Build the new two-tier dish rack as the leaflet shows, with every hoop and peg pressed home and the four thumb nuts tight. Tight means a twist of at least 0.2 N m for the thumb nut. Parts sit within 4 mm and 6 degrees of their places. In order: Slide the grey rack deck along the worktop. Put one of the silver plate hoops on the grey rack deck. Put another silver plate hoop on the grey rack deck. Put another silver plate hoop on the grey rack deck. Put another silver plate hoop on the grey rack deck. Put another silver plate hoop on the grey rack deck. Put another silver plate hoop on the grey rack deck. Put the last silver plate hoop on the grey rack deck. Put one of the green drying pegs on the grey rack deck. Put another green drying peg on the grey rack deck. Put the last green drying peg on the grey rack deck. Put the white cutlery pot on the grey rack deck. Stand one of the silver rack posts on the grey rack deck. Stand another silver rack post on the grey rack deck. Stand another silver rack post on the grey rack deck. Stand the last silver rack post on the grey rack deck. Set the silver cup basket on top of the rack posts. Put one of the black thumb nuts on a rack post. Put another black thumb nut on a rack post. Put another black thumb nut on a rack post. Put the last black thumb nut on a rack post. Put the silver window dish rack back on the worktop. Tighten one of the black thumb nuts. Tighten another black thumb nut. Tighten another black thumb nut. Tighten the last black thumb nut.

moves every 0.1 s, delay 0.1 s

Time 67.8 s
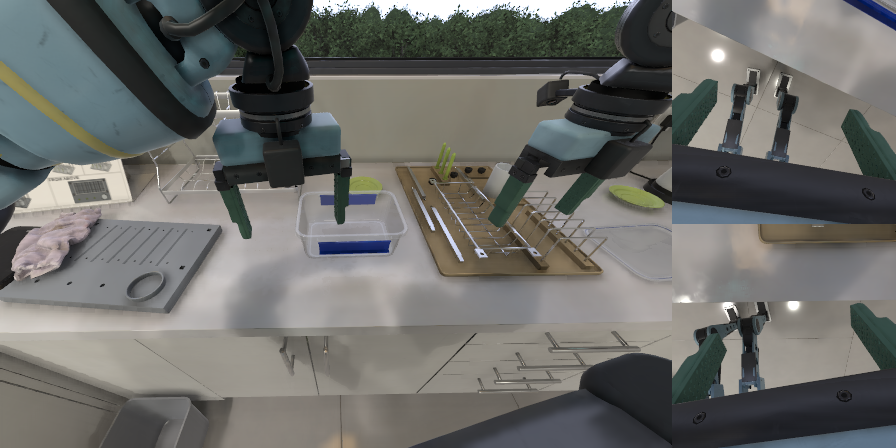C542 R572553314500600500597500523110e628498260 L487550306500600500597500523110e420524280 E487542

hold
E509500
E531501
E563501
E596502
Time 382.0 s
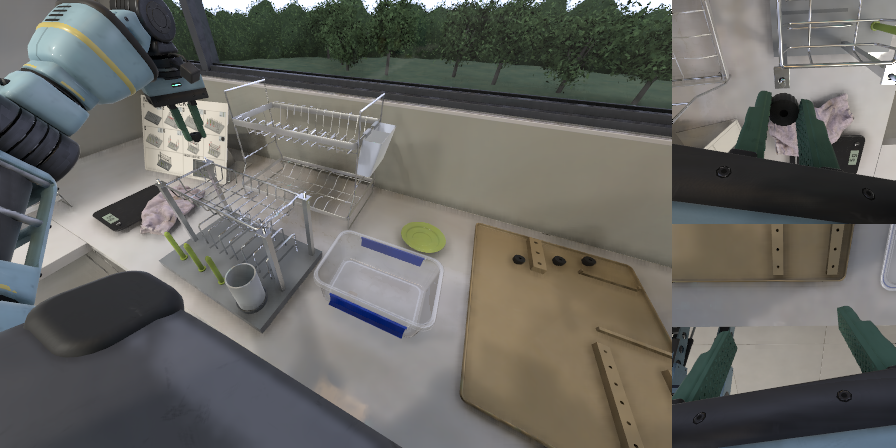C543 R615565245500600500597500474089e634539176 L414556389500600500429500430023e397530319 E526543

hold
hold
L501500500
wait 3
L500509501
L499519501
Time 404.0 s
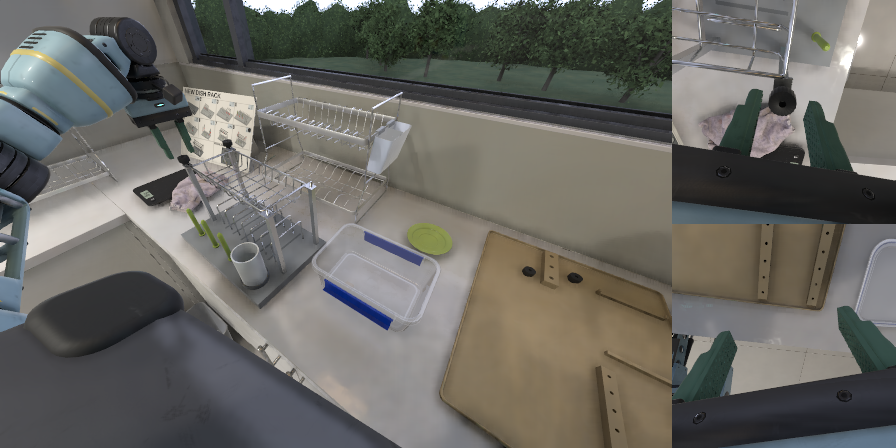C543 R615565245500600500597500474089e634540176 L404563382500600500432500427038e387536313 E526543

L510492452
Re501500500 L509494453e476503474
Re501500500 L509496460e481499477
Re501500500 L508498468e486499482
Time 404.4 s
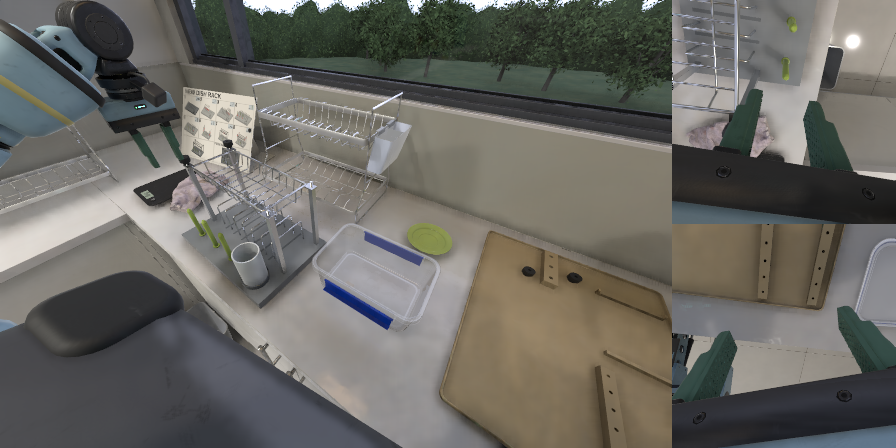C543 R615565245500600500597500474089e634540177 L409560363499600501432500427038e376538303 E526543

Re501500500 L505500479e492500489
hold
hold
hold
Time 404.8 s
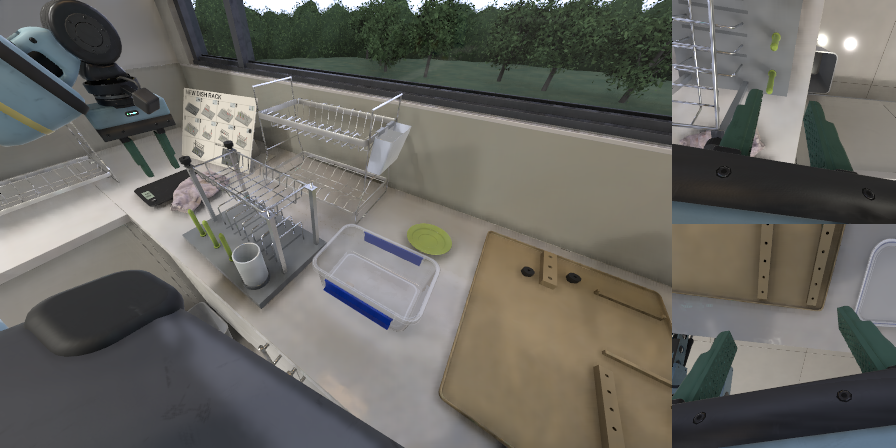C543 R615566245500600500597500474089e634541177 L410560356500600500432500427038e372538298 E526543

hold
B500500499
B500498492
B500494480
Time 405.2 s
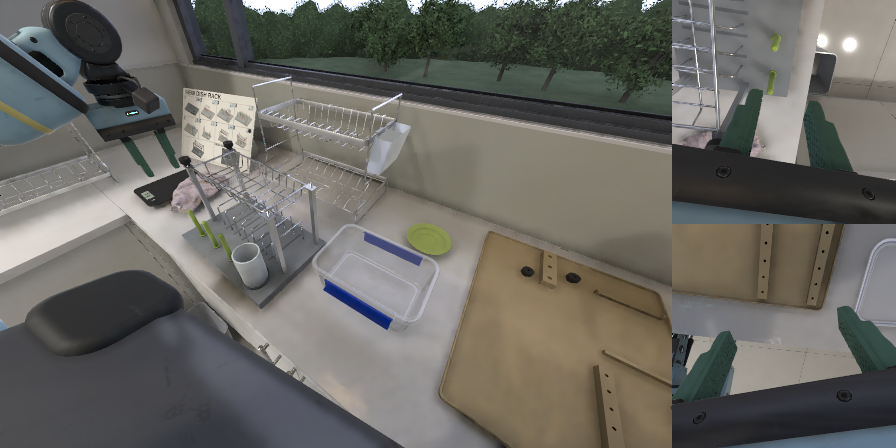C543 R615566245500600500597500474089e634541177 L411560356500600500432500427038e372538298 E526543

B501490465
B501487452
B501484442
B501482435
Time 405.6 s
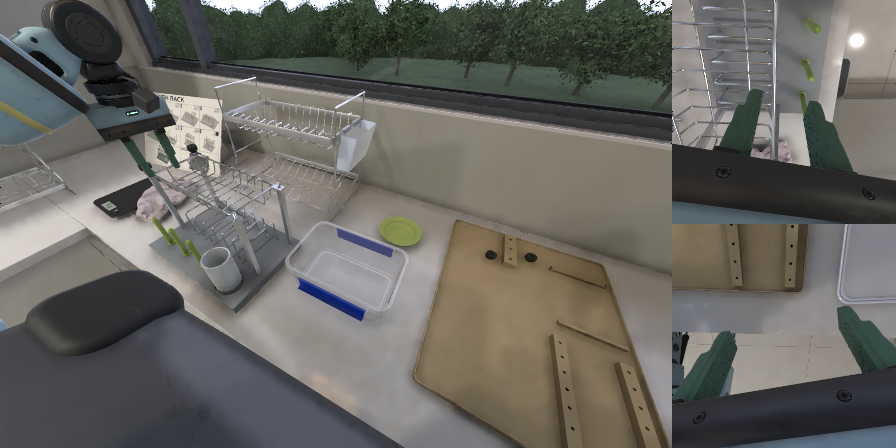C543 R615566245500600500597500474089e634541180 L411560356500600500432500427038e369538295 E526543

L500500499 B500481430
B500480429
B500481431
B501483436
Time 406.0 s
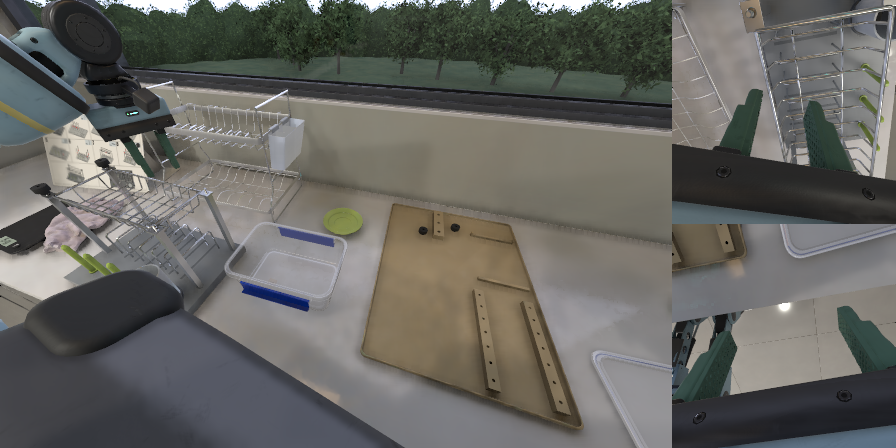C543 R615566245500600500597500474089e634541177 L410560355500600500432500427038e372538298 E526543

B501485443
B501488454
B500491467
B500495481
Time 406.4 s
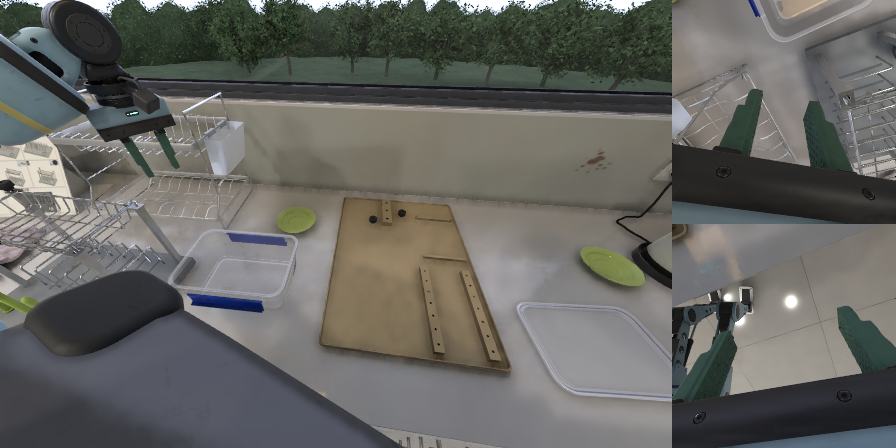C543 R615566245500600500597500474089e634541179 L410560355500600500432500427038e370538296 E526543

B500498492
B502498489
B504495476
B506491461
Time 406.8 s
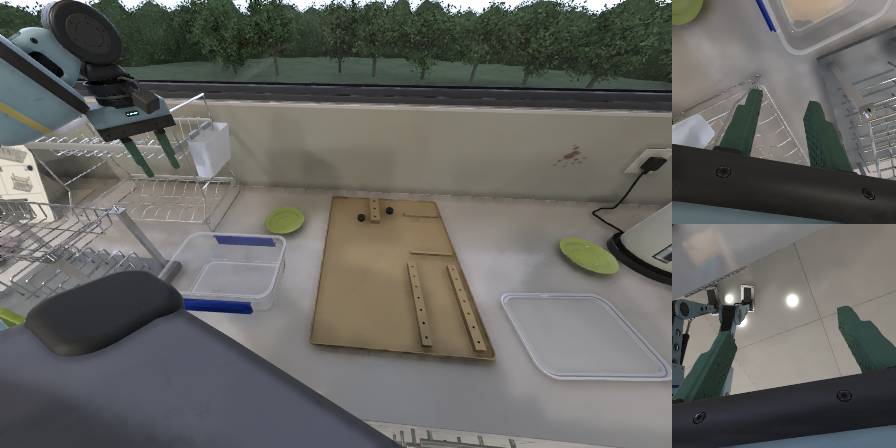C543 R615566245500600500597500474089e635541178 L411560356500600500432500427038e372539296 E527543

B508488449
B509486440
B510484433
B510483429
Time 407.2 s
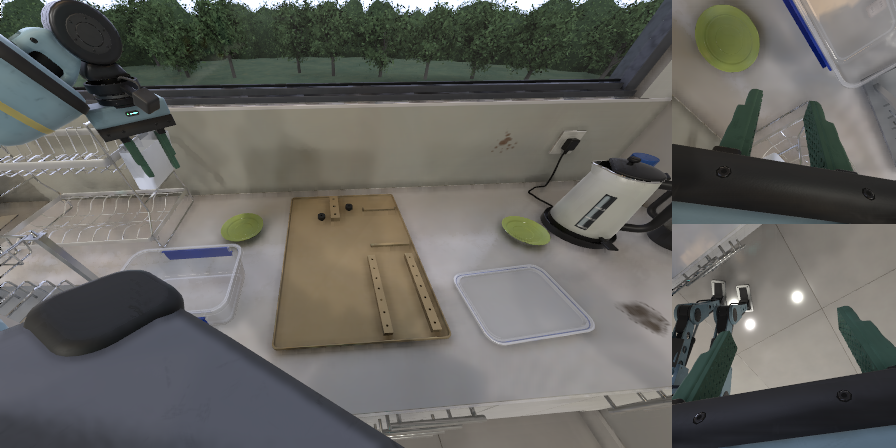C543 R615566245500600500597500474089e634541180 L411560356500600500432500427038e369538294 E526543

B510483429
B510484431
B509486437
B508488445
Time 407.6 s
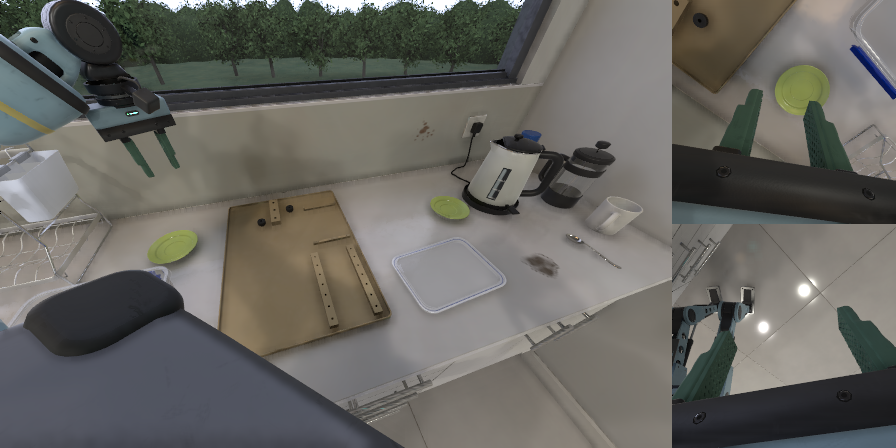C543 R615566245500600500597500474089e634541177 L410560355500600500432500427038e372538298 E526543

B507490456
B505493468
B502496482
hold
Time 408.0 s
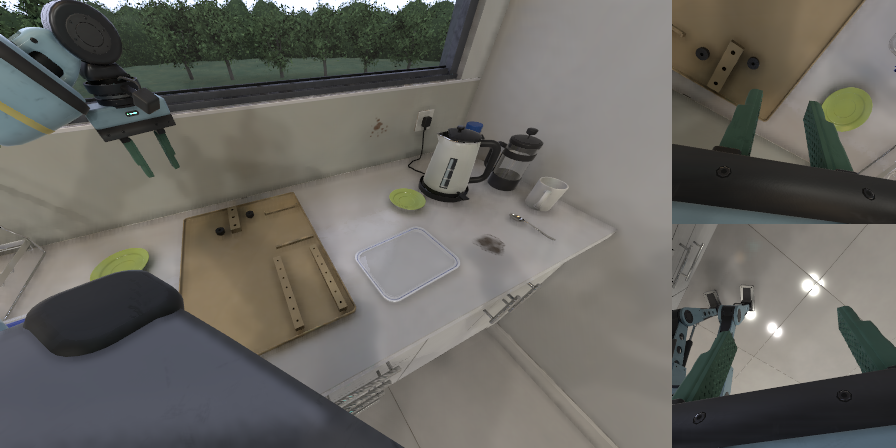C543 R615566245500600500597500474089e634541178 L410560355500600500432500427038e371538297 E526543

hold
hold
hold
hold
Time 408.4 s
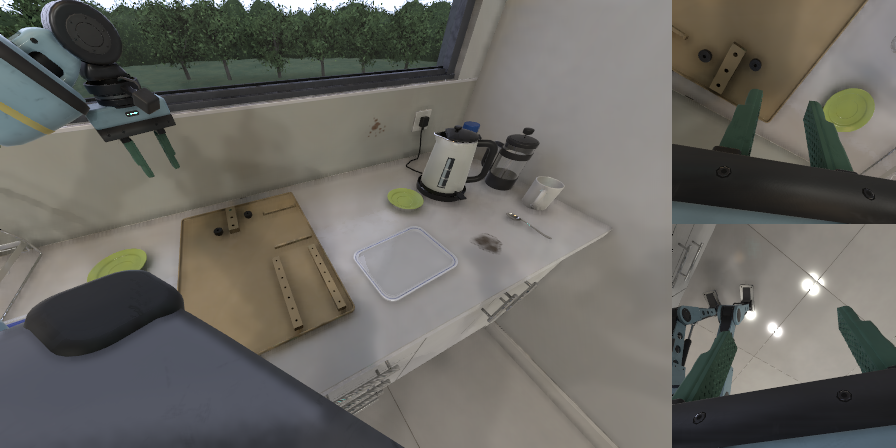C543 R615566245500600500597500474089e634541177 L411560356500600500432500427038e372538298 E526543

hold
hold
hold
hold
L503511508500498500500
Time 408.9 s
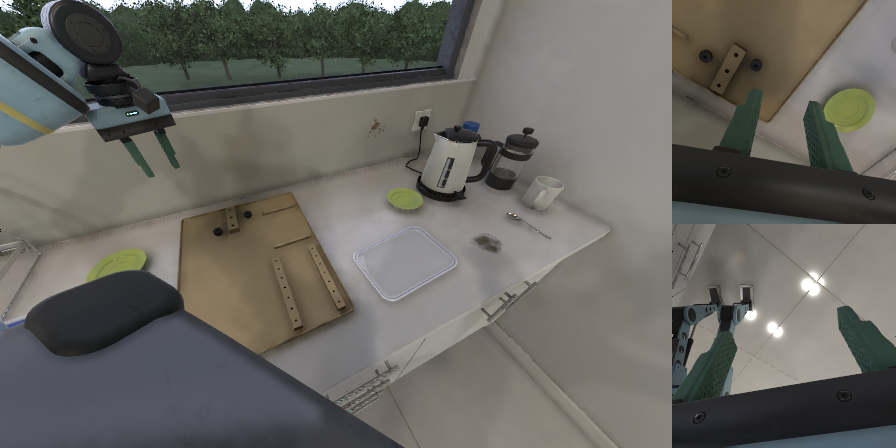C543 R615566245500600500597500474089e634541177 L411560355500600500432500427038e372538298 E526543

L507523518500496500500
L511534526500495500500
L513540531500493500500
L515543534500492500500
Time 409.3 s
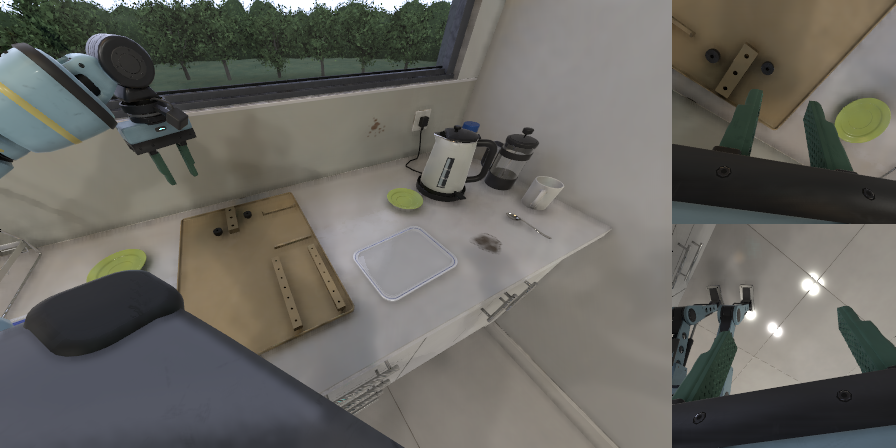C543 R615566245500600500597500474089e634541177 L414571364500600500437500423038e374539301 E526543

L515543535501493500500
L514544536501493500500
L513543536501492500500e526502524
L513543534501492500500
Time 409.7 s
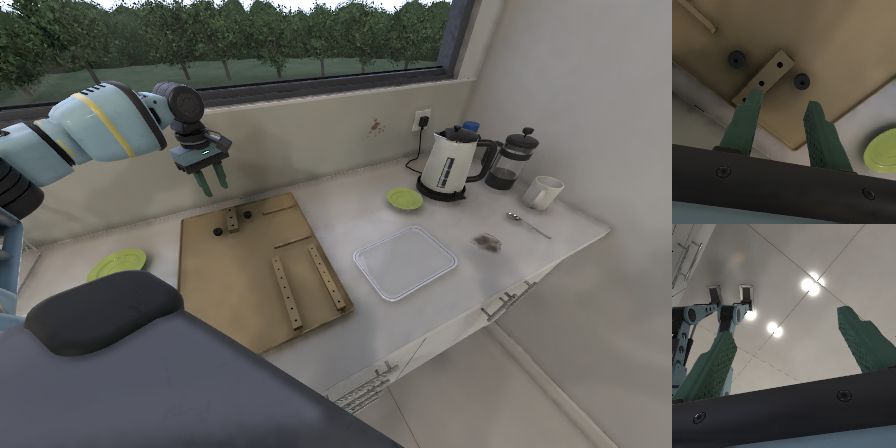C543 R615566245500600500597500474089e634541177 L421591380500600499446499416038e383540310 E526543

L513540532501493500500
L510533526501495500500
L508524519501496500500
L504513510
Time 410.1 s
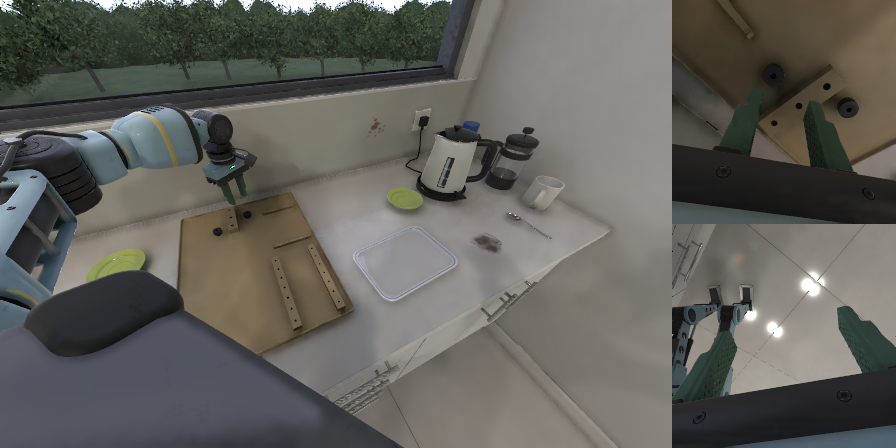C543 R615566245500600500597500474089e634540177 L425607392500600500454500411038e396543320 E526543

hold
hold
hold
L501511500
